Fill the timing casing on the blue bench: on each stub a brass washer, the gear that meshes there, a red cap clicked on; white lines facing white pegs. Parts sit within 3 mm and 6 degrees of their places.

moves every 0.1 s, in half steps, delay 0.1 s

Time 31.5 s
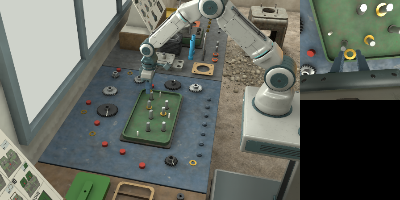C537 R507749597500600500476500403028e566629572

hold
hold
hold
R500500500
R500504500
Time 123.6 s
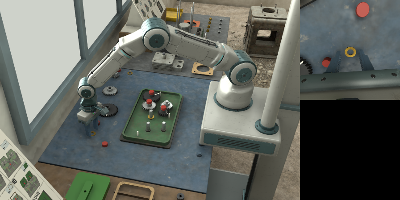C537 R443765539499600500450500414041e510648541

R500512500
R500512500
R500512500
R500500500
hold
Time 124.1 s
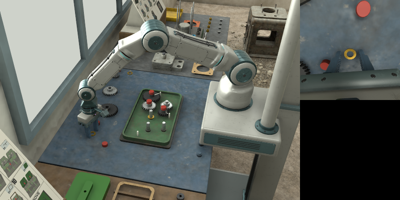C537 R443767539499600500450500414041e509649541

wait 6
R500498500
hold
hold
hold
R501500502500500500482
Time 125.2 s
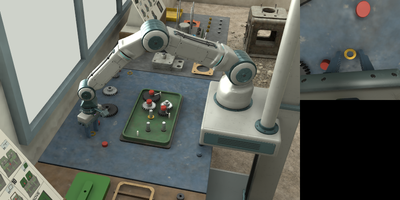C537 R443766539499600500450500414041e509649541

hold
hold
hold
R500490500
R504474500500500500495
R522460501
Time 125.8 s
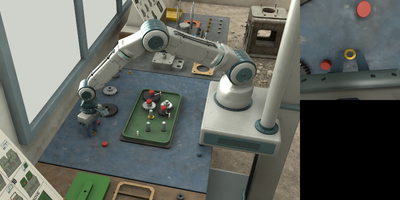C537 R443765539499600500450500414028e510647541

R552456503
R576458505
R592462504
R601466503
R604470504
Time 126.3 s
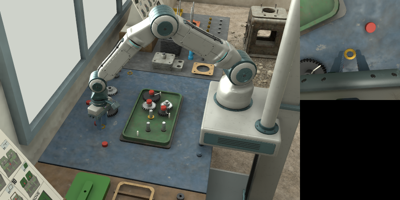C537 R459755540499600500450500414028e521630541

R606474505
R605478506
R606482505
R606486505
R599490505
